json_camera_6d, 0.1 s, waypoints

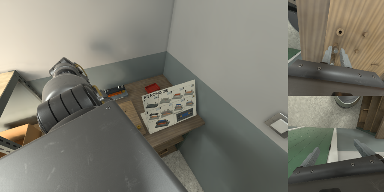R 574 290 230, 0 67 74, -62 -58 53, 110. L -180 259 760, 0 67 74, -40 -68 62, 26. Base. Head 52 48. Camera 803, 0 -67 -74
{"right": {"position": [0.574, 0.290, 0.230], "rotation": [-0.784, 0.459, -0.418, -0.621, -0.581, 0.526], "gripper": 0.110}, "left": {"position": [-0.180, 0.259, 0.760], "rotation": [-0.916, 0.297, -0.271, -0.402, -0.676, 0.617], "gripper": 0.026}, "base": [0.000, 0.000, 0.000], "head": [0.901, 0.834]}

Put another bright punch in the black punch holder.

{"right": {"position": [0.574, 0.290, 0.228], "rotation": [-0.784, 0.459, -0.418, -0.621, -0.581, 0.526], "gripper": 0.110}, "left": {"position": [-0.180, 0.259, 0.760], "rotation": [-0.915, 0.298, -0.271, -0.402, -0.676, 0.617], "gripper": 0.000}, "base": [0.000, 0.000, 0.000], "head": [0.897, 0.833]}
